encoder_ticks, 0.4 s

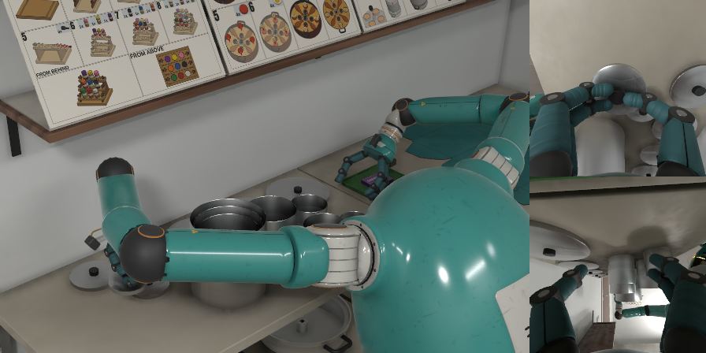R joints 66 95 -49 96 -34 66 2, 481 -288 72, 0 77 -64, -100 0 0, 87, tips 0 -52 145, 12 52 147, -12 52 147. L joints 100 94 -69 99 -78 91 29, 489 401 97, -7 0 -100, 100 -1 -7, 12, tips 0 16 129, 12 -14 131, -12 -13 131. Torso joints 364. Base. Camera -751 1185 1110, 64 -60 -47, -68 -73 1
2800,3125,1491,3135,1661,2795,2071,87,0,-52,145,12,52,147,-12,52,147,3186,3118,1267,3170,1163,3086,2378,12,0,16,129,12,-14,131,-12,-13,131,364,0,0,2048

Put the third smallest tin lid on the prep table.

2796,3120,1488,3133,1659,2792,2067,87,0,-52,145,12,51,147,-12,51,147,3157,2992,1240,2972,1111,3049,2286,0,0,2,121,12,1,121,-12,1,121,368,0,0,2048
